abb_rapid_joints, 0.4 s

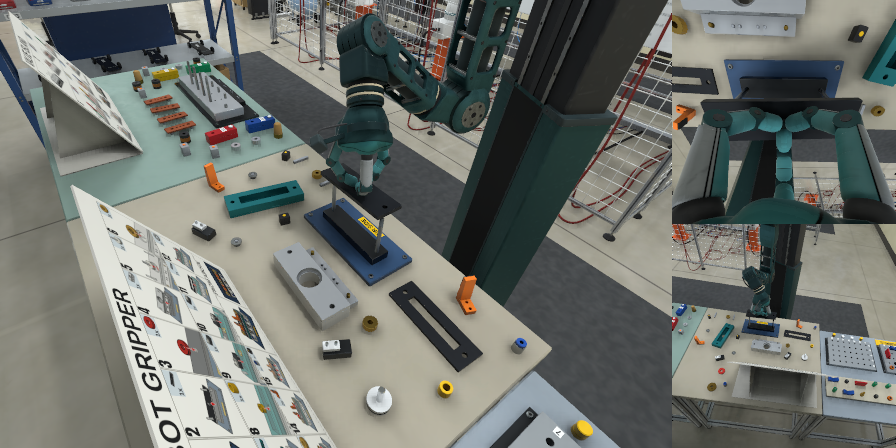R joints -13 -7 135 42 -110 127, 298 124 135, 0 1 -100, -4 -100 -1, 6, tips 0 -12 136, 10 6 136, -9 5 136. Torso joints 738. Base. Camera 433 659 551, -13 -72 -68, -99 14 4
MoveAbsJ [-13.4,-6.6,135.2,41.9,-109.8,127.0], vmax, fine, tool0;
g_MoveTo 5.7;
Set_thumb [0.0,-11.5,135.7];
Set_index [9.7,5.6,136.1];
Set_middle [-9.4,5.4,136.0];
Set_torso [737.6];
Set_base [0.0,0.0,0.0];

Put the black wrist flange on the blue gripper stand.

MoveAbsJ [-16.4,-6.9,134.3,37.9,-108.0,126.7], vmax, fine, tool0;
g_MoveTo 5.9;
Set_thumb [0.0,4.8,122.3];
Set_index [-12.4,-8.5,112.0];
Set_middle [11.6,-8.6,112.0];
Set_base [-0.1,0.0,0.0];
